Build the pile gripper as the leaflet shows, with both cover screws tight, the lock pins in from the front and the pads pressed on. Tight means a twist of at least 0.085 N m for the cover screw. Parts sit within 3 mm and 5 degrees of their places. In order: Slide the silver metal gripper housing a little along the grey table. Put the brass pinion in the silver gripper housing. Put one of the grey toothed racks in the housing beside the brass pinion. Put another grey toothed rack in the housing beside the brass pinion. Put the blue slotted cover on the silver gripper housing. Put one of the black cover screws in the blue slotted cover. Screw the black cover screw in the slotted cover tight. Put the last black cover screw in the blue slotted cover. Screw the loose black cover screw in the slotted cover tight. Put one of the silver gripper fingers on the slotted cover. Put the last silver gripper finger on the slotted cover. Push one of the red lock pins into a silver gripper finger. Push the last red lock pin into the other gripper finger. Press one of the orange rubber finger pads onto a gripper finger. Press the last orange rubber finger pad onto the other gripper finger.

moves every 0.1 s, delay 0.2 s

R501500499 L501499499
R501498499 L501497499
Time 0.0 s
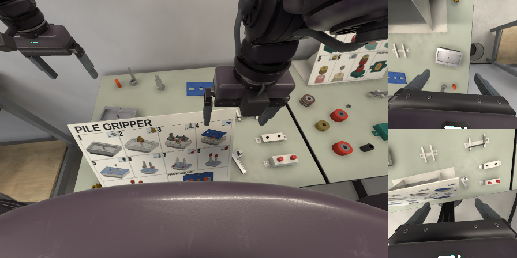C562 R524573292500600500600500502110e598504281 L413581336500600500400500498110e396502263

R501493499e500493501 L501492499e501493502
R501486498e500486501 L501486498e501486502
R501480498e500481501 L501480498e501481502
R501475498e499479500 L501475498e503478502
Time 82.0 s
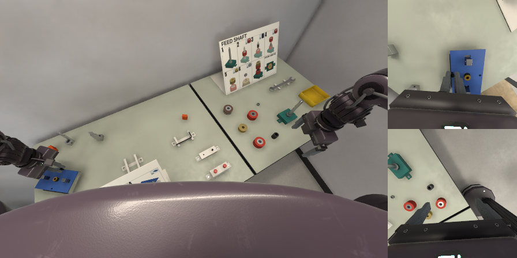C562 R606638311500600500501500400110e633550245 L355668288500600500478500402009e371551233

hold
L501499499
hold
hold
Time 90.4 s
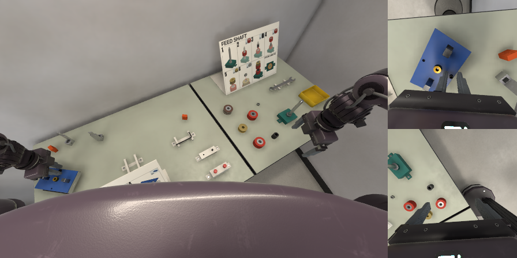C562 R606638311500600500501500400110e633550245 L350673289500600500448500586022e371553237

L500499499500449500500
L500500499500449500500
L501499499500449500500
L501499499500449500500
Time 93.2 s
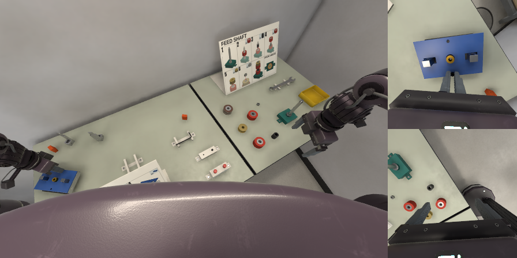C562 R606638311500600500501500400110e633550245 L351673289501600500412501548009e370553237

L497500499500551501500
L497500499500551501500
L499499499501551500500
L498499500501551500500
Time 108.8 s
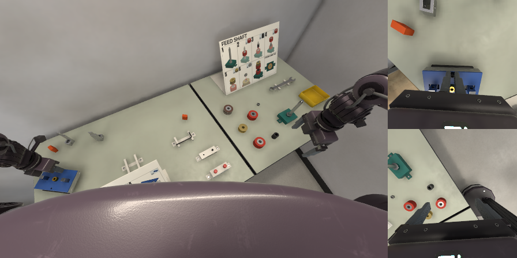C562 R606638311500600500501500400110e633550245 L351673289500600500599500485015e371552237

L501500498500496500500
L500500498500478500500
L501500499500459500500
L501499499500451500500
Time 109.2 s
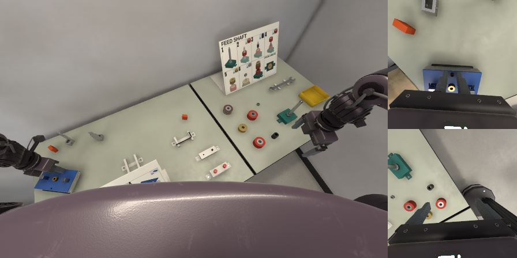C562 R606638311500600500501500400110e633550245 L351673289500600500600500500022e371552238

L501499499500449500500
L500499498500449500500
L500499498500449500500
L500499499500449500500
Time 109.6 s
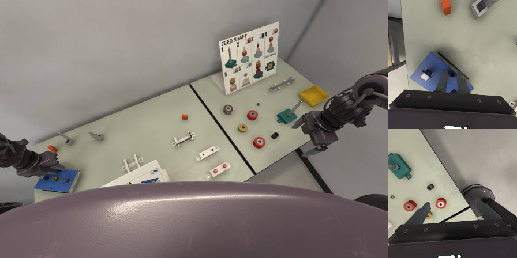C562 R606638311500600500501500400110e633550245 L351673288500600500573500569022e371552237

L501499499500449500500
L501499499500449500500
L501499499500449500500
L501499499500449500500
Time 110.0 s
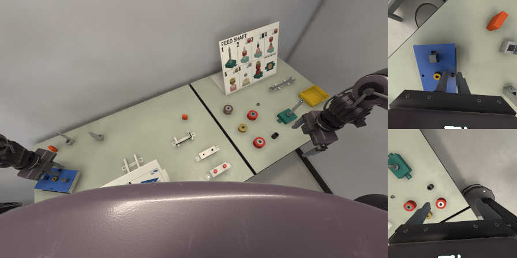C562 R606638311500600500501500400110e633550245 L351673288500600500504500600022e371552237

L501499499500450500500
L500499499500449500500
L500499499500449500500
L501499499500449500500
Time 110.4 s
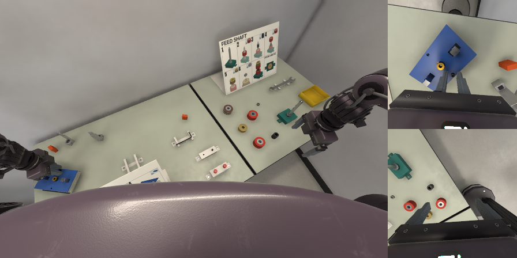C562 R606638311500600500501500400110e633550245 L351673288500600500433500574022e371552237

L501499499500449500500
L500499499500449500500
L500499500500449500500
L501499500500449500500
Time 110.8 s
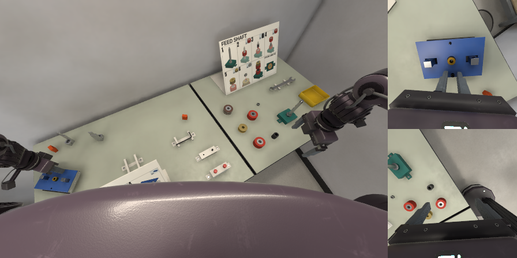C562 R606638311500600500501500400110e633550245 L351673288500600500400500506022e371551237

L501499499500449500500
L501499498500449500500
L500499498500449500500
L500499499500449500500
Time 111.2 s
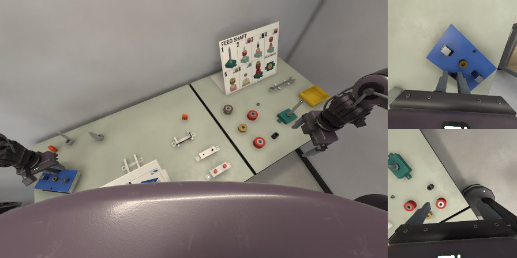C562 R606638311500600500501500400110e633550245 L351673288500600500425500434022e371552237

L501499500500453500478
L501499500500470500500
L500499499
hold
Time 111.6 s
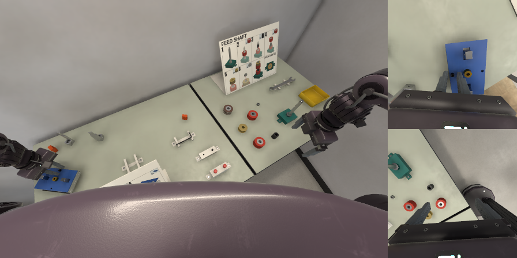C562 R606638311500600500501500400110e633550245 L351673289500600499479499402022e371552238

L500500498501500500500
hold
L501500499500503500500
L501500499499522500500
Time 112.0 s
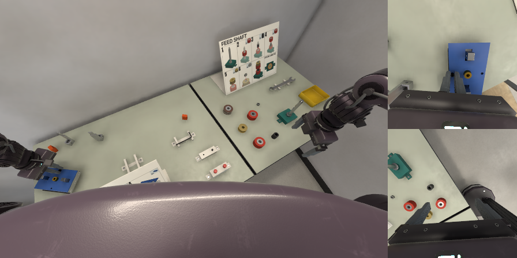C562 R606638311500600500501500400110e633550245 L350673289500600500480500402009e371552237

L501500499500542500500
L501500499500550500500
L501500499500551500500
L501500499500551500500
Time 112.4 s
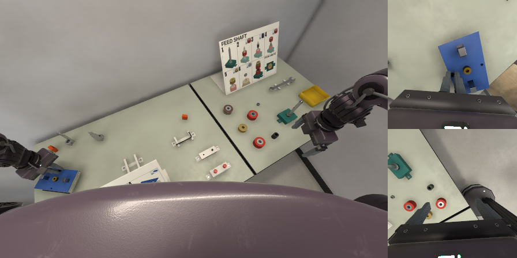C562 R606638311500600500501500400110e633550245 L351673289500600500434500425009e371552238

L500500499500551500500
L500500499500551500500
L500500498500551500500
L500500498500551500500
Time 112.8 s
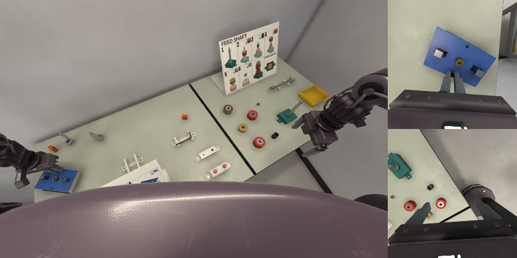C562 R606638311500600500501500400110e633550245 L351673289500600500400500492008e371552238

L501500498500551500500
L501499499500551500500
L501499499500551500500
L501499499500551500500
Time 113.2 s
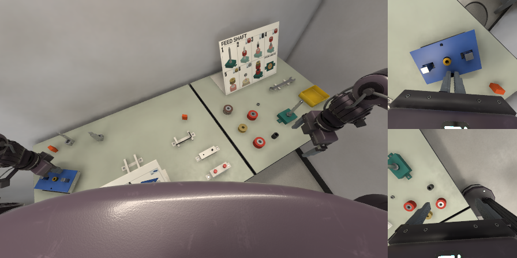C562 R606638311500600500501500400110e633550245 L351673288500600500423500564008e371552237

L501499499500551500500
L501499499500551500500
L501499499500551500500
L501499499500551500500
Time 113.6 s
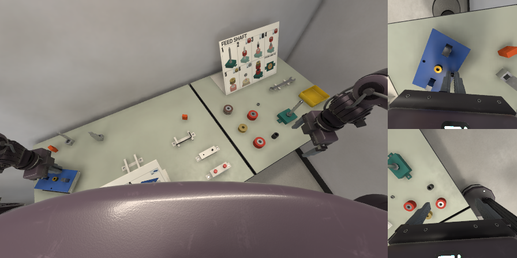C562 R606638311500600500501500400110e633550245 L351673289500600500490500600008e371552238

L501499499500551500500
L501499499500551500500
L501500499500551500500
L501500499500551500500
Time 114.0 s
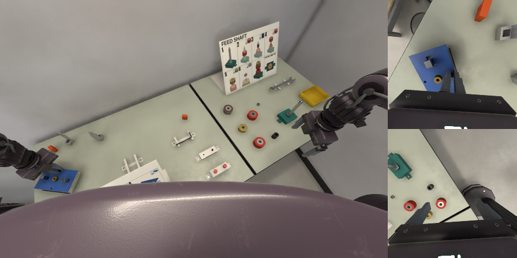C562 R606638311500600500501500400110e633550245 L351673289500600500562500578008e371552238

L501500498500551500500
L501500498500551499500
L501500498500548499500
L501500498500529500500
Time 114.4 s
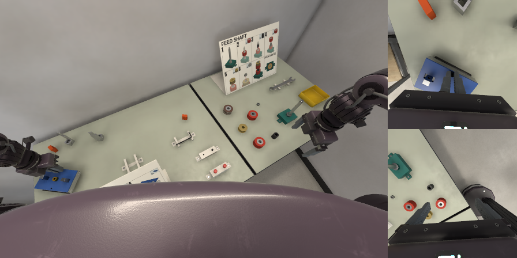C562 R606638311500600500501500400110e633550245 L351673289500600500599500512008e371552238

L501500498500510500500
hold
hold
L501500498500500500515
